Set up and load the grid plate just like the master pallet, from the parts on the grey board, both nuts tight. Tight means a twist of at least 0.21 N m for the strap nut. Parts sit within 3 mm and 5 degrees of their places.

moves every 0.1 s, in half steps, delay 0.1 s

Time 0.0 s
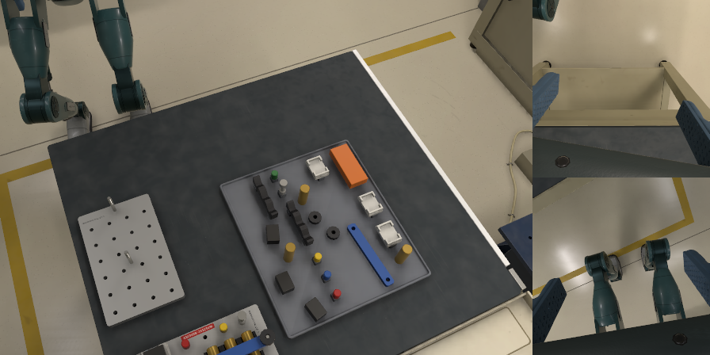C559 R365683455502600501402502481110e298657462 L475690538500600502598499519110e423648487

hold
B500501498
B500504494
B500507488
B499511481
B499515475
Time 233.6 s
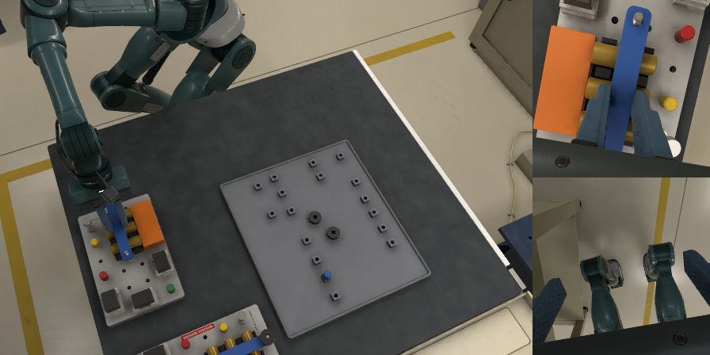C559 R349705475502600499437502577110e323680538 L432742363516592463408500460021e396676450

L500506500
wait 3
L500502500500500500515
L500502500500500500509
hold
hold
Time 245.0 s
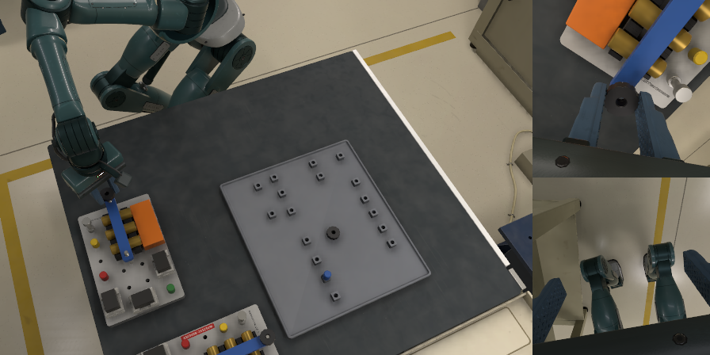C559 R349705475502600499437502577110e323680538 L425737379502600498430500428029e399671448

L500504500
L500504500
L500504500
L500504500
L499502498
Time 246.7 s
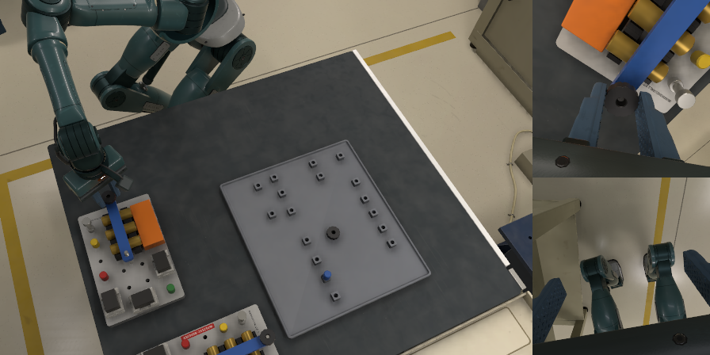C559 R349705475502600499437502577110e323680538 L425739379502600498430500428029e398672448

L500502500
L500502500
L499504498
hold
L501502497
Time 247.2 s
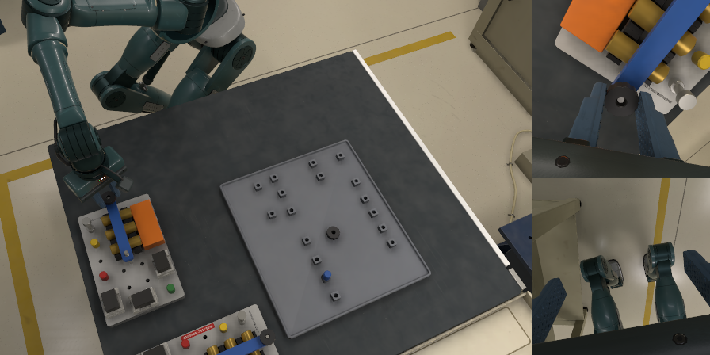C559 R349705475502600499437502577110e323680538 L425740379502600499430500428029e398673448

L500500500
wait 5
L501500497500500500506
hold
L501500497498500501500
hold
L500500500
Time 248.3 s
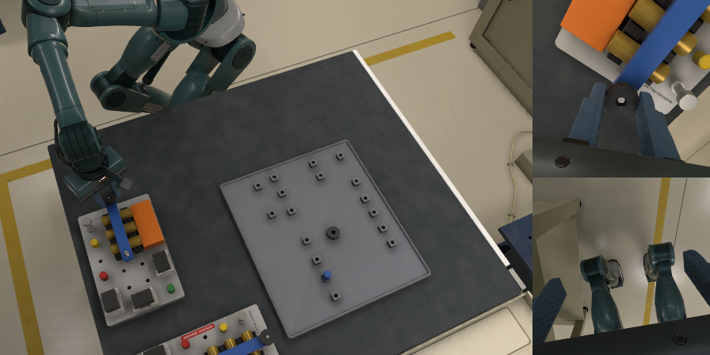C559 R349705475502600499437502577110e323680538 L425740379501600498430500428029e398673448

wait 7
L500500500500500500500
hold
hold
hold
hold
L500500500500506500500
L500500500500518500500
L500500500500526500500
L500500500500530500500
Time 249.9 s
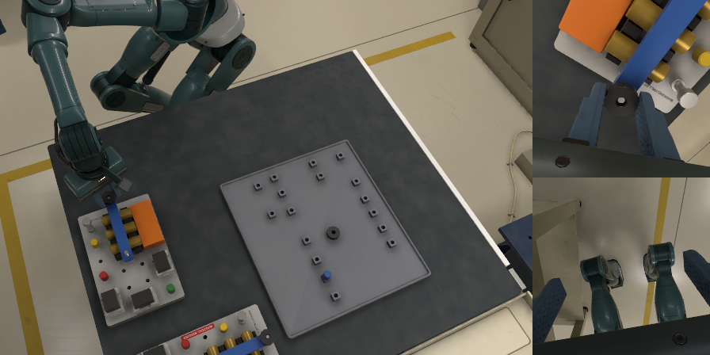C559 R349705475502600499437502577110e323680538 L425740379501600498426500433029e398672448

L500500500500530500500
L500500500500530500500
L500500500500532500500
L500500500500532500500
L500500500500530500500
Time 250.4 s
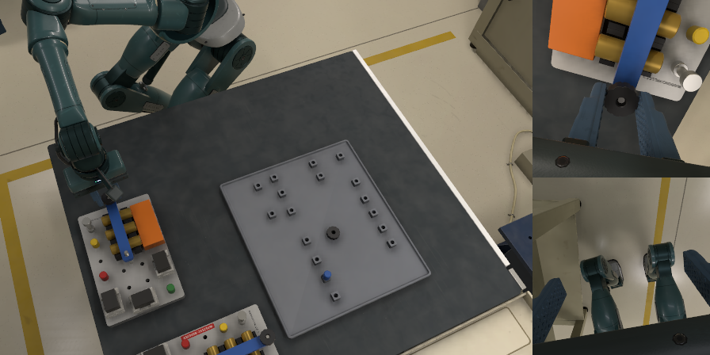C559 R349705475502600499437502577110e323680538 L425740379501600498410500457029e399671448

L500500500500530500500
L500500500500530500500
L500500500500530500500
L500500500502530499500
L500500500502530499500
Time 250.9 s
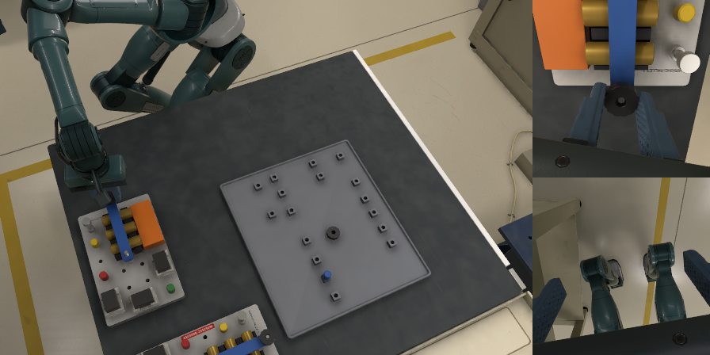C559 R349705475502600499437502577110e323680538 L426740378500600498401500484029e400670448

L500500500500530500500
L500500500500530500500
L500500500500532500500
L500500500500532500500
L500500500500524500500
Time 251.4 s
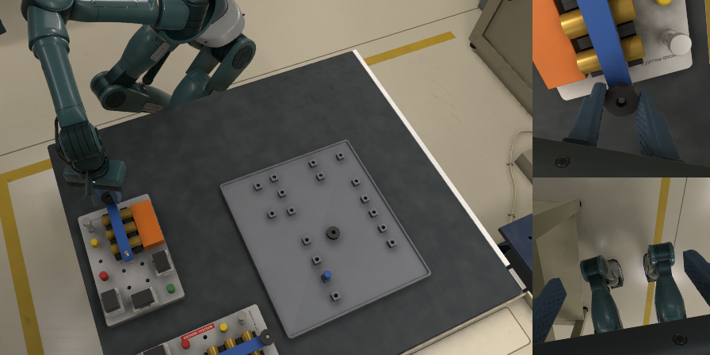C559 R349705475502600499437502577110e323680538 L426740378500600498401500513029e401668448

L500500500500512500500
hold
hold
L500500500500512500500
L500500500500542500500
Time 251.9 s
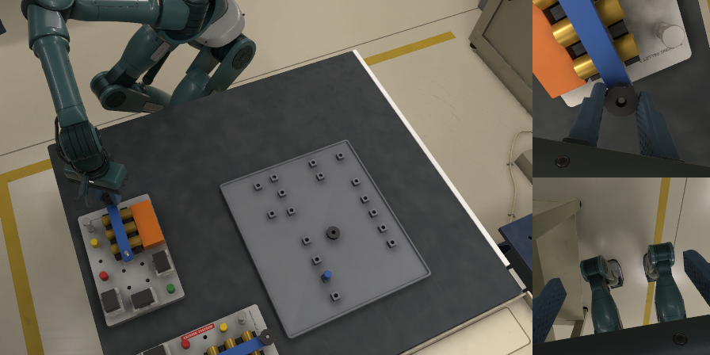C559 R349705475502600499437502577110e323680538 L426740378500600498403500524029e401667448

L500500500500564500500
L500500500500570500500
L500500500500570500500
L499500498500572500500
L499500498502572499500
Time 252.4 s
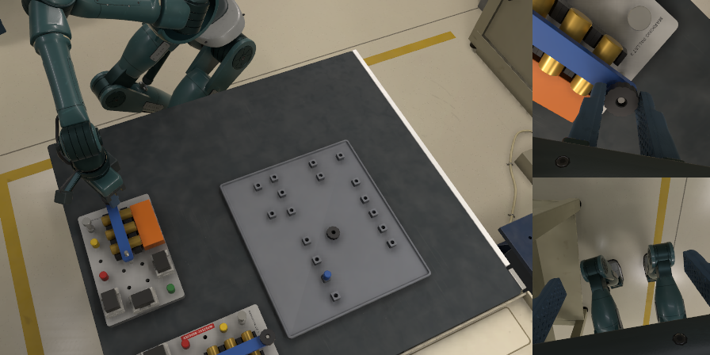C559 R349705475502600499437502577110e323680538 L425740377499600499430500571029e403664447

L499500498500572500500
L502500499500572500500
L502500499500572500500
L500500500500572500500
L500500500500570500500
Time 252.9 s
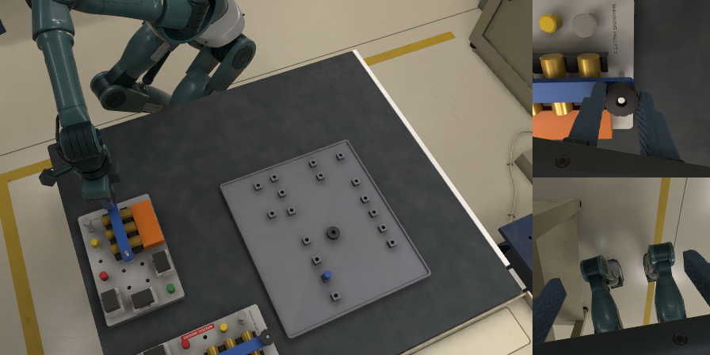C559 R349705475502600499437502577110e323680538 L425740377499600500490500600029e406660447

L500500500500570500500
L500500500500572500500
L500500500500572500500
L500500500502572499500
L500500500502572499500
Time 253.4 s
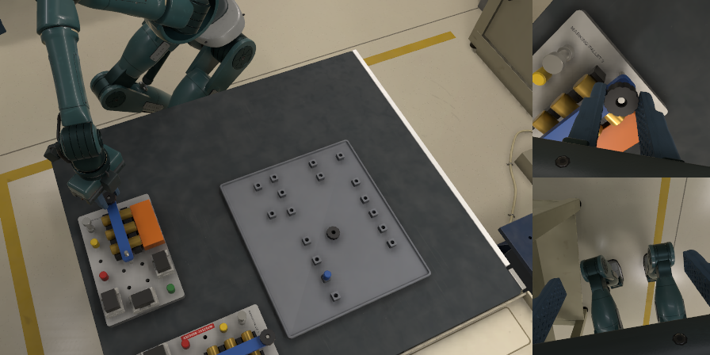C559 R349705475502600499437502577110e323680538 L424741377499600501555500584029e411655445

L500500500500572500500
L500500500500558500500
L500500500500530500500
hold
hold
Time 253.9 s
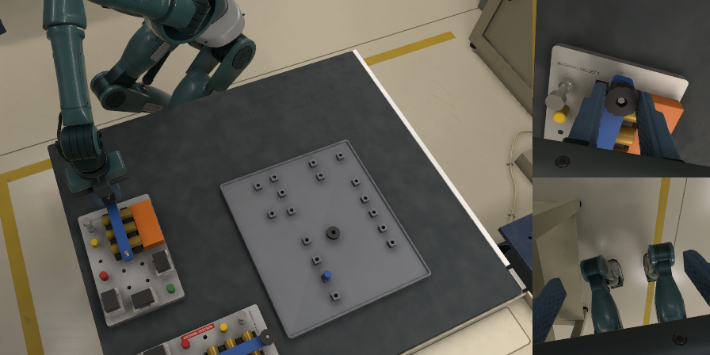C559 R349705475502600499437502577110e323680538 L423741378500600501590500544029e416651444

L500500500500500500516
hold
hold
hold
hold
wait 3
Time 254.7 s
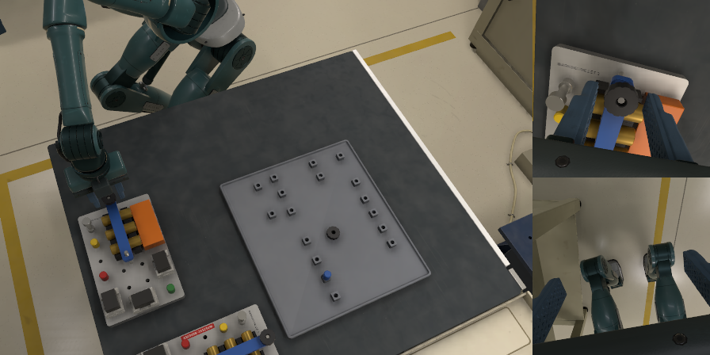C559 R349705475502600499437502577110e323680538 L423741378500600501590500543045e416651444

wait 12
L500500500500488500500
L500500500500464500500
L500500500500446500500
L500500500500440500500
L500500500500438500500
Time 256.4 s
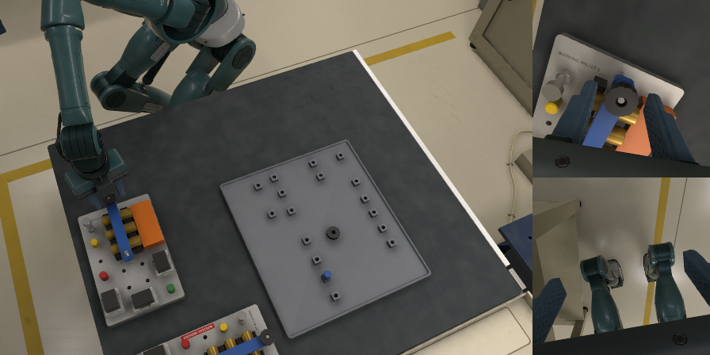C559 R349705475502600499437502577110e323680538 L424741377500600501577500563045e414652445

L498500501500438500500
L500500500498440501500
L500500500498440501500
L500500500500438500500
L500500500500438500500
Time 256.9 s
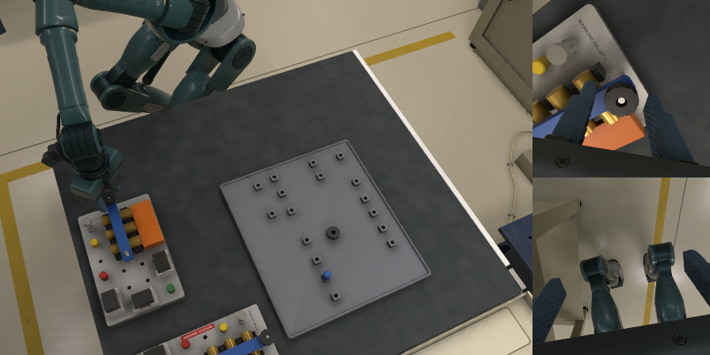C559 R349705475502600499437502577110e323680538 L424740377499600500530501595045e409657446

L500500500500440500500
L503502501500440500500
L500500500500440500500
L500500500500440500500
L500500500500438500500
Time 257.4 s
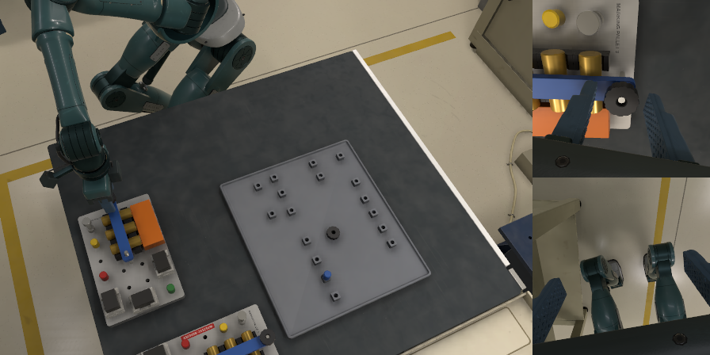C559 R349705475502600499437502577110e323680538 L425741377499600499473500596045e405661447

L500500500500438500500
L500500500498440501500
L500500500498440501500
L500500500500438500500
L498500501500438500500
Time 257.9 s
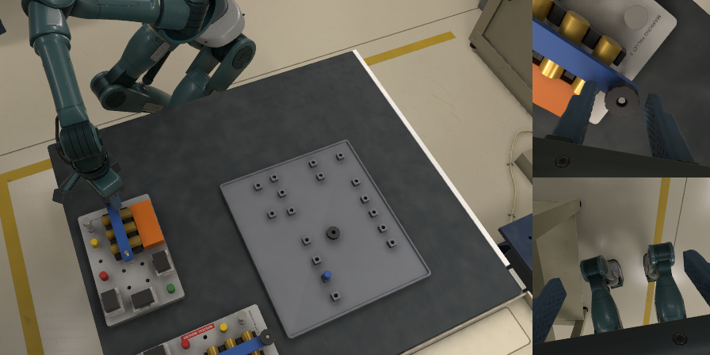C559 R349705475502600499437502577110e323680538 L426740377499600498424501565045e402666447

L500500500500440500500
L500500500500440500500
L499502498500438500500
L499500498500438500500
L500500500500440500500
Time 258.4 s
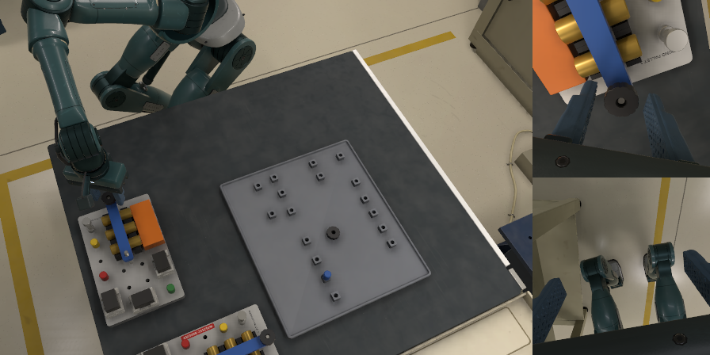C559 R349705475502600499437502577110e323680538 L426741378500600498401500512045e399670448

L500500500500440500500
L501500502500438500500
L501500502500450500500
L500500500500476500500
L500500500500494500500
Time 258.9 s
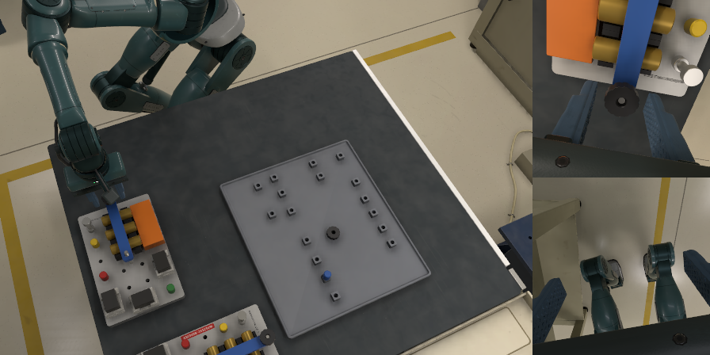C559 R349705475502600499437502577110e323680538 L426741379501600499409500459045e398674448

hold
L500500500
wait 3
L500500500500500500497
hold
L500500500500500500497
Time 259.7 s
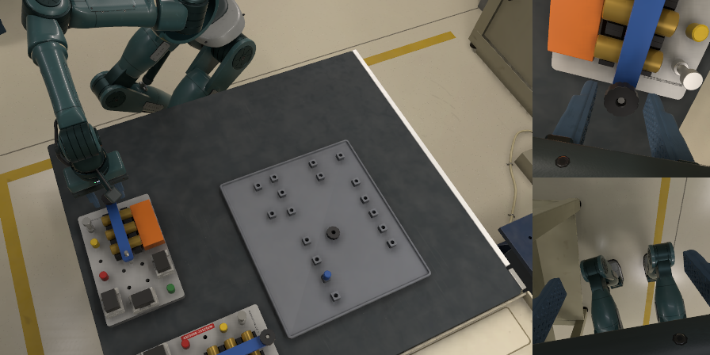C559 R349705475502600499437502577110e323680538 L426740379501600499410500457042e398674448

L500500500500500500497
hold
L500500500500500500497
hold
L500500500500500500497
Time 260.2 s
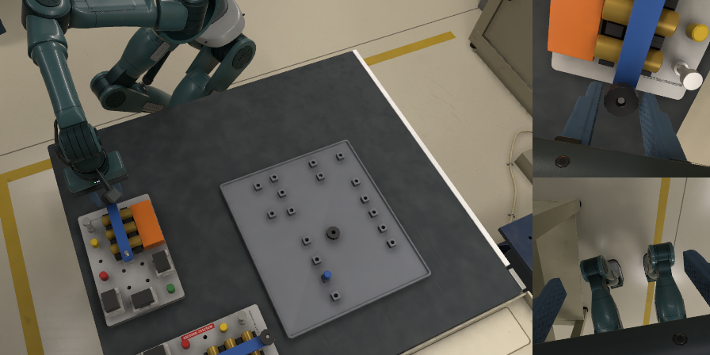C559 R349705475502600499437502577110e323680538 L426740379501600499410500457036e398674448

hold
L500500500500500500497
hold
L500500500500500500497
hold
L500500500500500500497
L500500500500500500497
hold
L500500500500500500497
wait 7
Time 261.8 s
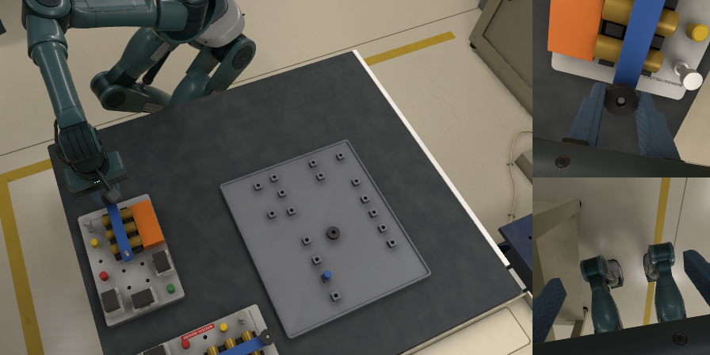C559 R349705475502600499437502577110e323680538 L426740379501600499410500457029e398674448

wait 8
L500500500500516500500
L500500500500546500500
L500500500500570500500
L500500500500578500500
L500500500500578500500
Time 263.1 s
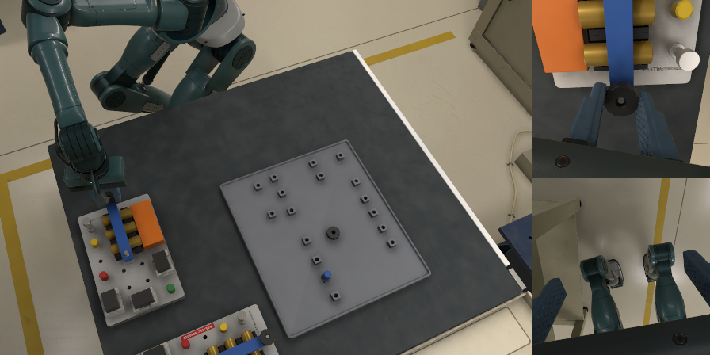C559 R349705475502600499437502577110e323680538 L426741378501600498400500493029e398672448

L500500500500580500500
L500500500500580500500
L500500500502578499500
L500500500502578499500
L500500500500580500500
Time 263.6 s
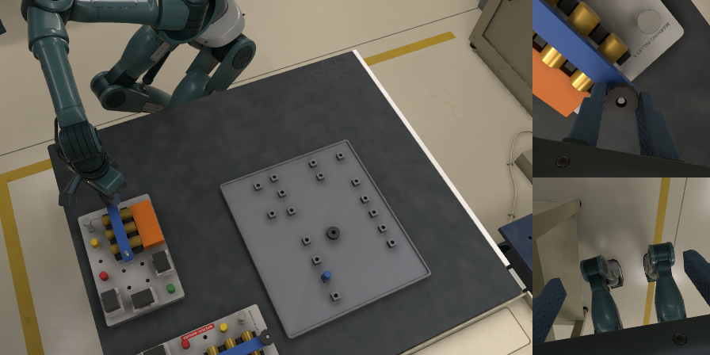C559 R349705475502600499437502577110e323680538 L425741377500600499422501562029e400669448

L500500500500580500500
L500500500500578500500
L500500500500578500500
L500500500500580500500
L500500500500580500500
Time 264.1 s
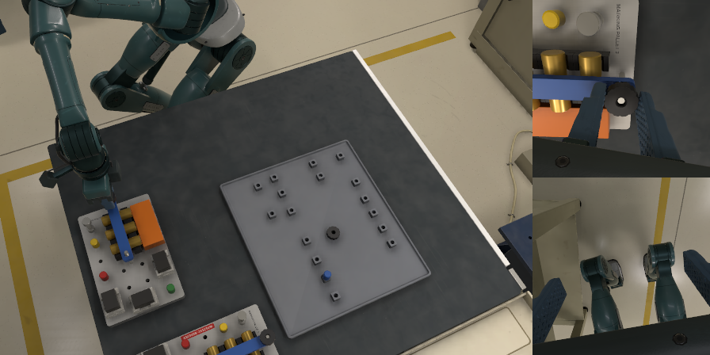C559 R349705475502600499437502577110e323680538 L425741377499600499485501599029e403664447

L500500500500578500500
L500500500502578499500
L500500500502580499500
L500500500500580500500
L500500500500578500500
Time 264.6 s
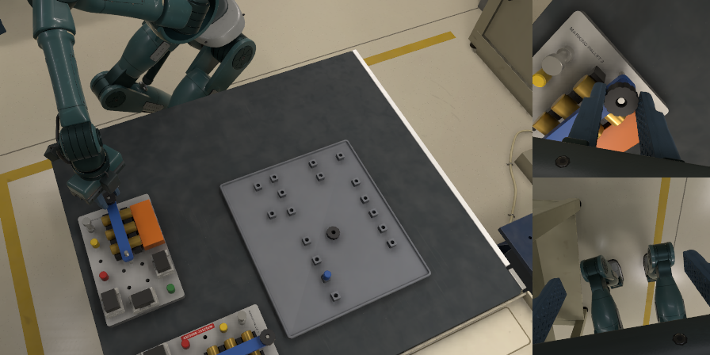C559 R349705475502600499437502577110e323680538 L424741377500600500557500582029e407659447

L500500500500578500500
L500500500500564500500
L500500500502534499500
hold
L500500500500500500500
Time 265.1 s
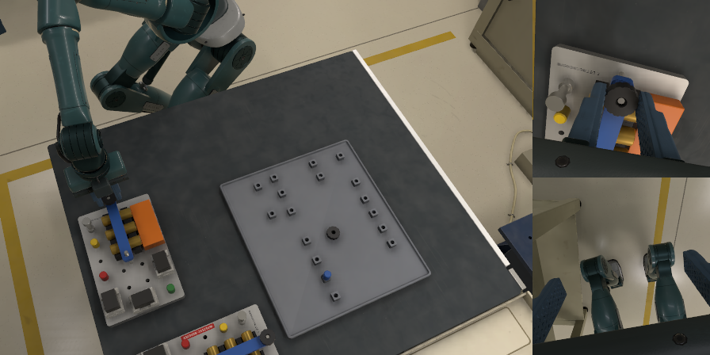C559 R349705475502600499437502577110e323680538 L423741378500600501590499543029e411654445

hold
L500500500500500500516
hold
hold
hold
hold
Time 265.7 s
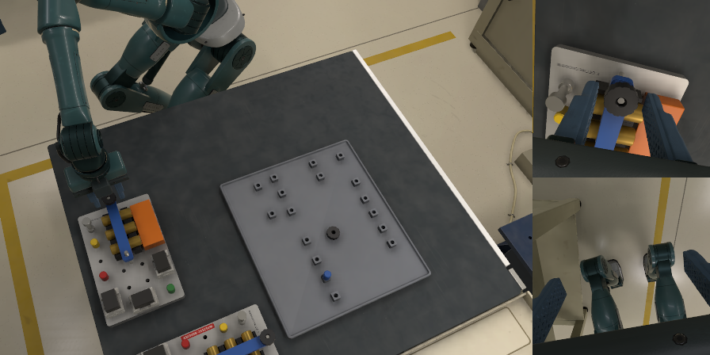C559 R349705475502600499437502577110e323680538 L423741378500600501590500543045e411654445

hold
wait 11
L500500500500488500500
L500500500500464500500
L500500500500446500500
L500500500500440500500
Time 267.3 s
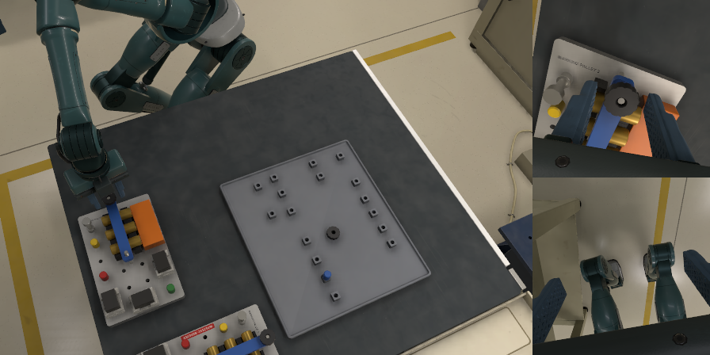C559 R349705475502600499437502577110e323680538 L423741377500600501581500558045e410655446

L500500500500440500500
L500500500500440500500
L500500500500438500500
L500500500498438501500
L500500500498440501500
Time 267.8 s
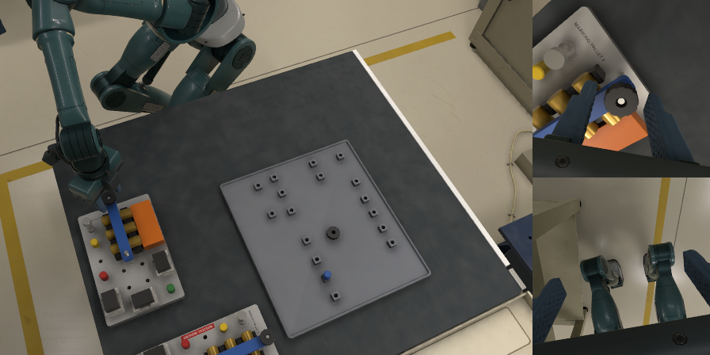C559 R349705475502600499437502577110e323680538 L424741377499600501536500593045e406660447

L500500500500440500500
L500500500500438500500
L500500500500438500500
L500500500500438500500
L500500500500440500500
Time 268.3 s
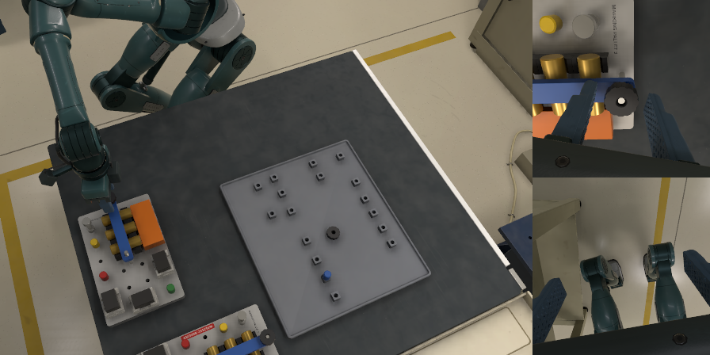C559 R349705475502600499437502577110e323680538 L425741377499600500478500598045e403664447

L500500500500440500500
L500500500500438500500
L500502500500440500500
L500500500498440501500
L500500500498438501500
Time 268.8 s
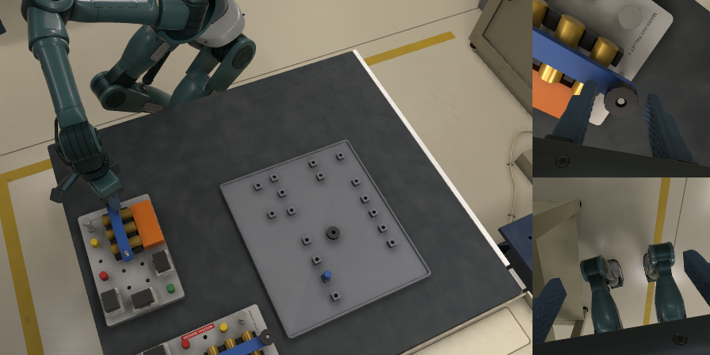C559 R349705475502600499437502577110e323680538 L425741377499600499429500570045e400668447

L500500500500438500500
L500500500500440500500
L500500500500440500500
L500500500500440500500
L500500500500438500500
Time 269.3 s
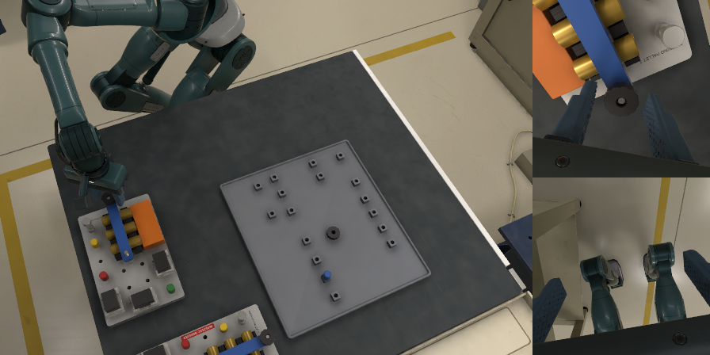C559 R349705475502600499437502577110e323680538 L426740378500600498402500519045e398672448

L500500500500438500500
L500500500500440500500
L500502500500440500500
L500500500500450500500
L500500500500474500500
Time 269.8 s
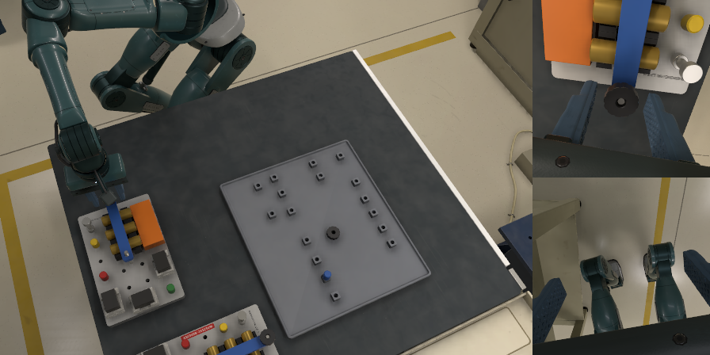C559 R349705475502600499437502577110e323680538 L426741379501600498407500463045e397676448

hold
hold
hold
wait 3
L500500500500500500497
hold
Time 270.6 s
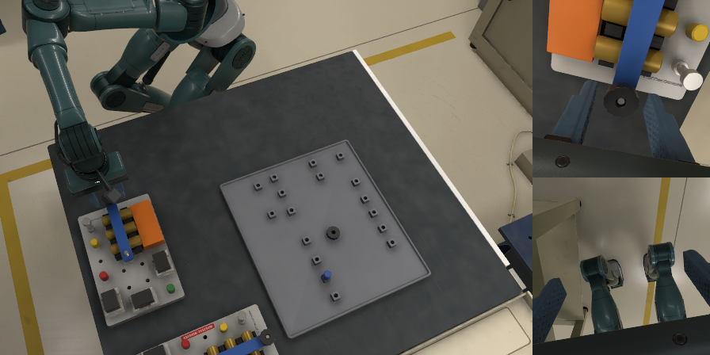C559 R349705475502600499437502577110e323680538 L426741379501600499410500457045e397677447

L500500500500500500497
hold
L500500500500500500497
hold
L500500500500500500497
